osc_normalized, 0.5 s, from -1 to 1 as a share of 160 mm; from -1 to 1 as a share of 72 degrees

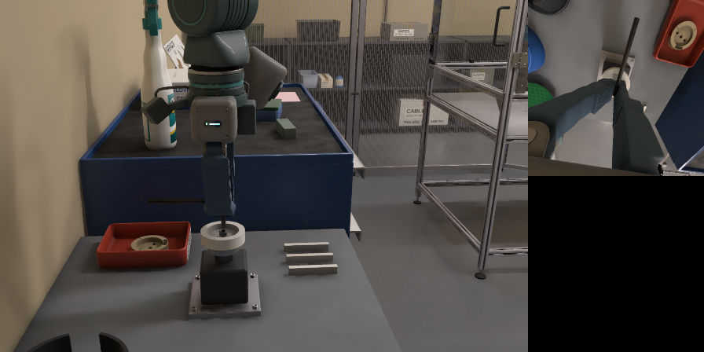R 520 -251 128, 0 0 -100, 18 -98 0, 4. Camera 354 342 392, 17 -92 -34, -98 -18 0

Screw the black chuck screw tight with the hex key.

[0.002, 0.027, 0.010, -0.003, 0.006, 0.791, 1.00]
